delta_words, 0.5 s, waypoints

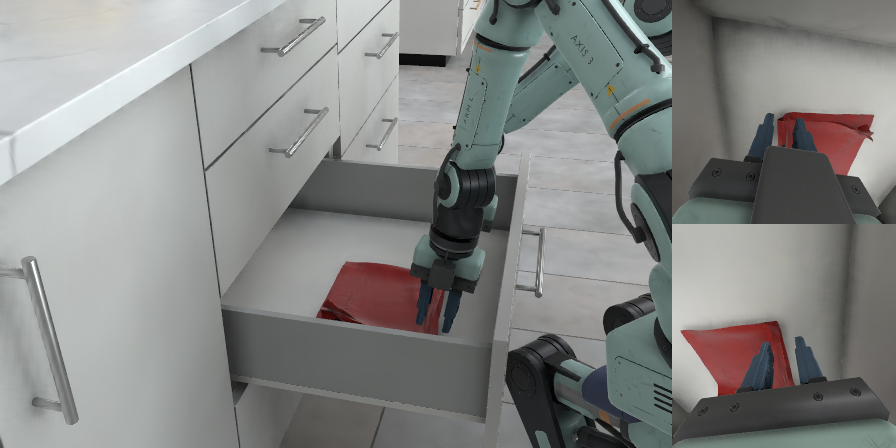R 181 656 1062, -15 99 -3, 95 14 -27, 32. L 129 656 894, -15 99 -1, -93 -14 35, 29. Camera 1075, -1 48 88, 100 3 0

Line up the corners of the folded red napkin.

R up 40 away 28 tipaway 0 open 3 L left 83 up 27 away 18 tipaway 5 cw 51 tipleft 3
